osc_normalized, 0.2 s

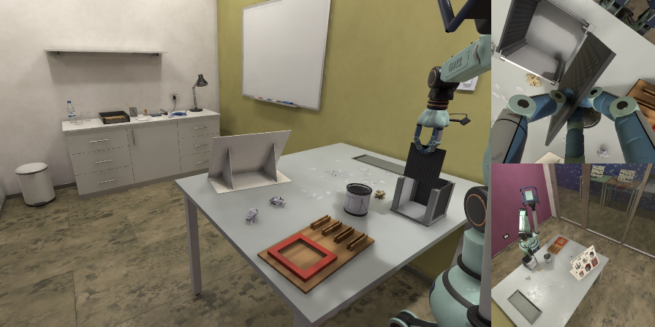R 243 -215 290, 0 -1 -100, 2 100 -1, 0, tips 0 -8 146, 5 6 145, -4 5 146. Base. Camera -164 864 594, 77 -53 -36, -56 -83 1

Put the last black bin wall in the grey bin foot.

[0.009, 0.001, -0.037, 0.000, 0.000, 0.000, 0.39, 0.000, 0.000, 0.000, 0.000, 0.000, 0.000, 0.000, 0.000, 0.000, 0.000, 0.000, 0.000]
